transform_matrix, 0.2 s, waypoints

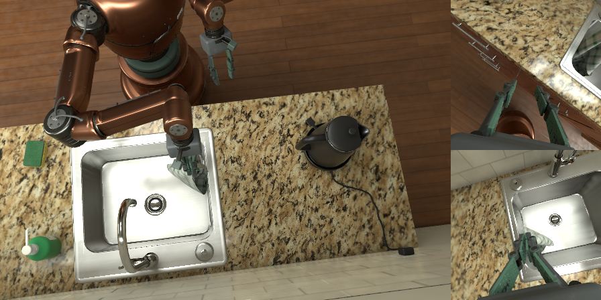R 662 -399 1088, 26 -25 -93, -70 -72 0, 2. L 521 -51 996, 40 -26 -88, -39 -91 10, 49. Camera 852 -467 2238, -12 16 -98, 79 62 0
right matrix: 0.669 -0.695 0.263 0.662 -0.648 -0.719 -0.253 -0.399 0.365 -0.001 -0.931 1.088; gripper: 0.002
left matrix: 0.829 -0.393 0.397 0.521 -0.308 -0.915 -0.262 -0.051 0.466 0.095 -0.880 0.996; gripper: 0.049

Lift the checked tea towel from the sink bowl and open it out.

right matrix: 0.668 -0.692 0.274 0.662 -0.641 -0.722 -0.262 -0.398 0.379 -0.001 -0.925 1.096; gripper: 0.000
left matrix: 0.816 -0.404 0.412 0.526 -0.313 -0.910 -0.273 -0.053 0.485 0.094 -0.869 0.998
